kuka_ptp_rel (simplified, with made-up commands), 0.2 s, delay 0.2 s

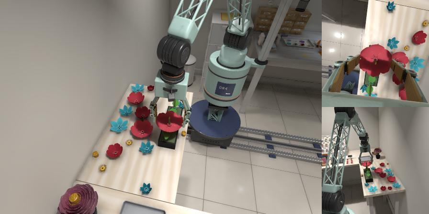R joints 23 33 102 -1 44 -24, 724 -302 151, 1 -1 -100, 3 -100 1, 120. Torso joints 22. Base. Camera 1278 -208 788, -69 -17 -70, -23 97 0

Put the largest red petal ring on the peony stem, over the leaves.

PTP_REL {A1 -0.02, A2 0.10, A3 0.10, A4 -0.01, A5 -0.20, A6 0.03}
GRIP(114.7)
